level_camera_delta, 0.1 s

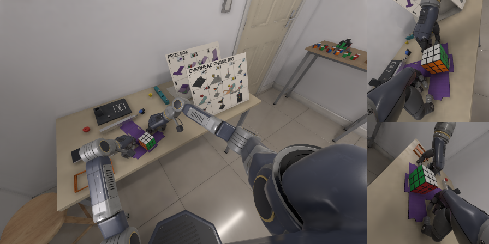R -152 603 456, -19 97 18, -95 -14 -30, 8, tips 15 29 108, 18 62 108, 6 44 75, -10 40 66, -21 39 60. L -258 606 333, 0 100 0, -16 0 -99, 9, tips 16 -29 108, 18 -63 108, 6 -44 74, -10 -40 66, -21 -39 60. Base. Camera 603, 0 75 66, 100 0 0

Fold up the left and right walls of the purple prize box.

R497497495499500500497t505503499i500500500m500500500r500500500l500501500 L503495503500500500491t503496498i499500500m500500500r500500499l500500500 B500500500
